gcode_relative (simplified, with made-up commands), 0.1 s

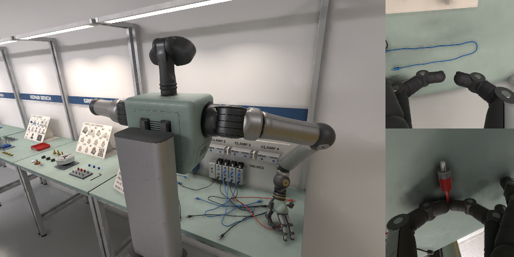R 291 -387 4, -37 1 -93, -56 -80 21, 0, tips 0 -9 129, 23 79 144, 0 5 132, -23 79 144. L 457 500 203, 6 -2 -100, 34 94 0, 11, tips 0 15 129, 23 -101 130, 0 -14 131, -23 -101 130. Base. Camera -594 -458 793, 83 47 -31, 48 -88 -5

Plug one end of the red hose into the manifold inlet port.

T1 G91 G1 X0.0 Y0.0 Z0.0 A0.0 B0.0 C0.0 S3.6
T1 M100 (thumb) 0.0 -5.0 1.9
T1 M100 (index) 0.0 4.9 -3.2
T1 M100 (middle) 0.0 7.6 3.0
T1 M100 (ring) 0.0 4.6 -3.6
T2 G91 G1 X0.0 Y0.0 Z0.0 A0.0 B0.0 C0.0 S11.2
